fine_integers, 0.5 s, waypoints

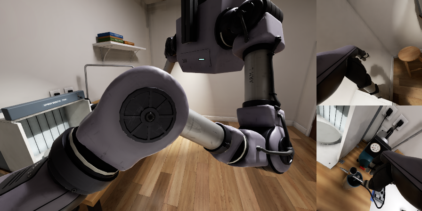R 435 -547 332, 0 0 -100, 76 -65 0, 25, tips 15 27 125, 22 67 125, 5 67 125, -11 40 66, -27 38 60. L 589 364 467, 29 3 -96, -95 16 -28, 96, tips 15 12 123, 26 -105 124, 5 -106 125, -16 -106 122, -40 -102 103. Base. Camera 468 512 664, -35 -89 -30, -92 39 -6
43454,-54714,33174,-28558,-13044,-62,2539,1485,2660,12454,2225,6689,12530,500,6710,12541,-1133,4038,6629,-2713,3804,5953,58863,36438,46679,-18812,21905,-2411,9600,1502,1198,12309,2592,-10543,12443,500,-10620,12530,-1612,-10633,12168,-3973,-10203,10318,0,0,0

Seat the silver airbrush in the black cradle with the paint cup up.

44019,-55059,31045,-28564,-13034,-35,2553,1509,2630,12381,2236,6706,12535,500,6702,12504,-1135,4046,6631,-2697,3825,5951,58865,36454,46688,-18811,21906,-2409,9600,1501,1198,12309,2592,-10543,12443,500,-10620,12530,-1612,-10633,12168,-3972,-10203,10318,-20,-18,0
